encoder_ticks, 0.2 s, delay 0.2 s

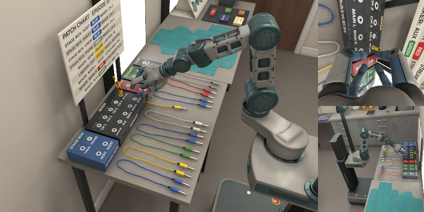R joints 32 -48 5 121 12 10 51, 689 -20 977, 71 -1 -70, 52 -66 54, 37, tips 0 -28 157, 28 0 158, 0 28 158, -27 0 158. Torso joints 530. Base. Camera 286 845 1758, 24 -69 -68, -94 -35 2
2409,1507,2105,3426,2184,2157,2625,37,0,-28,157,28,0,158,0,28,158,-27,0,158,530,0,0,2048

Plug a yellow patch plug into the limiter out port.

2424,1516,2068,3386,2142,2368,2490,37,0,-28,157,29,0,157,0,29,157,-28,0,158,530,0,0,2048
